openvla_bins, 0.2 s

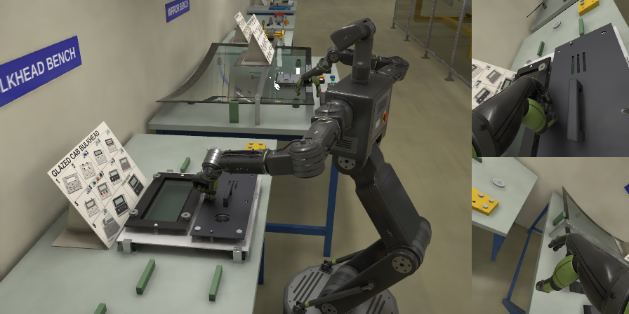R 352 -309 2131, 1 90 43, -93 -15 33, 81, tips 15 -1 125, 24 94 126, 7 95 125, -10 40 66, -21 40 59. L -89 142 1506, 0 89 46, 37 42 -82, 0, tips 18 -38 106, 19 -56 108, 7 -43 73, -10 -40 65, -21 -39 59. Base. Camera 846, -1 -90 -43

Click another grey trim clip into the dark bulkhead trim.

128 128 128 128 128 128 214 128 128 128 128 128 128 128 128 128 128 128 128 128 128 128 127 131 129 128 128 128 2 128 129 128 128 128 128 128 128 128 128 128 128 128 128 128 128 128 128
